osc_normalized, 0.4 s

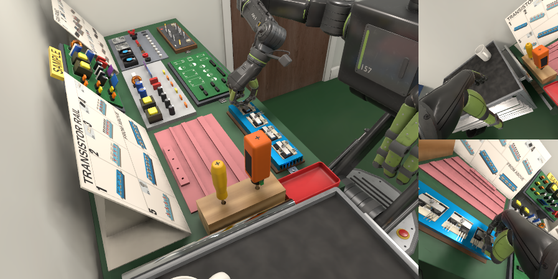R 387 -235 844, 0 0 -100, 100 -10 0, 0, tips 18 34 107, 19 53 108, 7 45 66, -10 41 59, -22 40 54. L 457 288 1124, 0 0 -100, -100 0 0, 96, tips 15 12 123, 21 -106 124, 4 -106 125, -13 -107 122, -28 -104 102. Base. Camera 814 425 1431, -30 -67 -68, -87 49 -10

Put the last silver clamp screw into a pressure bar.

[0.000, 0.000, 0.000, 0.000, 0.000, 0.000, 0.81, -0.002, -0.040, 0.002, -0.008, 0.070, 0.000, 0.000, -0.006, 0.026, 0.001, -0.002, 0.013, -0.002, 0.000, 0.013, 0.000, 0.000, 0.000, 0.000, 0.000, 0.000, -1.00, 0.000, 0.000, 0.000, 0.000, 0.000, 0.000, 0.000, 0.000, 0.000, 0.000, 0.000, 0.000, 0.000, 0.000, 0.000, 0.000, 0.000, 0.000]
